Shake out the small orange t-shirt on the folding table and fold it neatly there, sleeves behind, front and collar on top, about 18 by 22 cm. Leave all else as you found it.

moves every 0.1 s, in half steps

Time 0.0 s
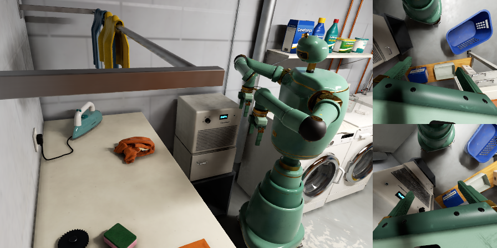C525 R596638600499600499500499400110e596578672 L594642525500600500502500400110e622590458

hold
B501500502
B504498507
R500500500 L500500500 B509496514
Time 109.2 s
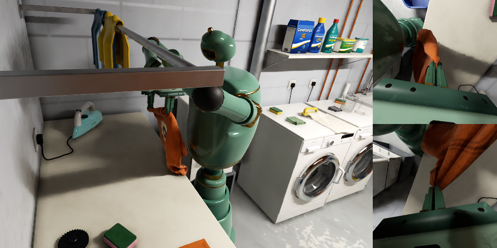C525 R461626557495600498454496411003e454557628 L486605497494600498415494448003e519559432

R469546486496496510500 L460544480493502513500
R468546487497496508500 L460544480494502511500
R466544486497498508500 L460544480494502511500
R466544486 L460542480494500511500
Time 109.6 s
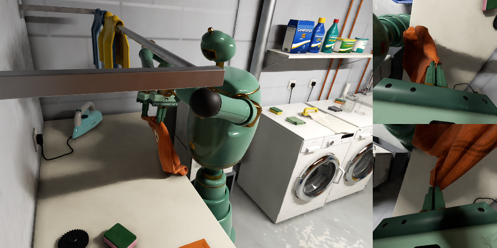C525 R454636553489599496457491410003e450561625 L478615492486599494415485450003e518563430

R466546486499500504500e483518483 L460542483494500511500
R468544487e485518479 L459544484496500510500
R469542486e485518482 L458546483496500510500
R469544486e485520482 L456546481494500511500
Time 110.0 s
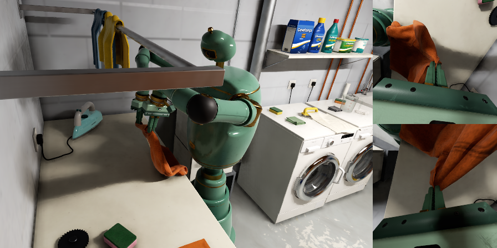C525 R448645551488599495457490410003e447566620 L470624489481598491416479451003e516569430

R470544487499500501500e486524480 L456544481494500511500
R469544489e487520482 L458544480496500510500
R469542489e487522482 L458544480496500510500
R469540486 L456542479
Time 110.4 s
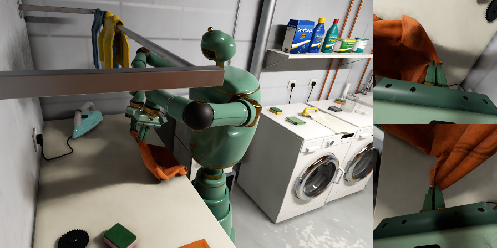C525 R441654548488599495457490410003e444570616 L461634485474596488417471452003e513574430

R470538484 L456542479499500504500
R472534486 L456542479
R473532487 L456540479
R473532487 L459540479
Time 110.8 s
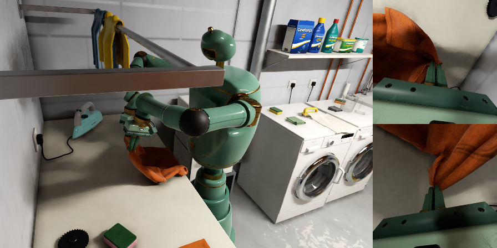C525 R434663544488599495457490410003e442575611 L450644480472595487418469452003e511581431

R470532487 L459542479
R470532487 L458544477
R470532487 L456544479
R470528487 L458542480
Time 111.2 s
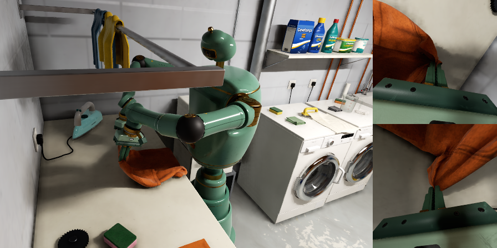C525 R428670541488599495457490410003e440580607 L441654475472595487418470452003e508588433

R472524489 L458542480500500500500
R472518489 L458542480501500499500
R472514489 L455544480501498496500
R472512489 L455542480501498496500
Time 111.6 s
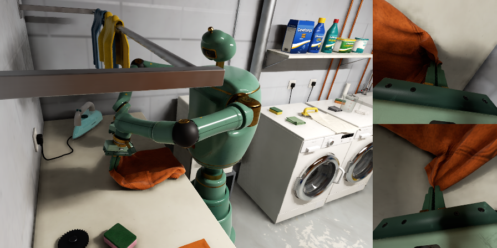C525 R422675538488599495457490410003e439584603 L432664471475596488417472451003e504595438

R469512486 L455540477501500496500
R465508484 L455536477501500496500
R460504483 L452532477503500497500
R456502481 L448528479503500497500
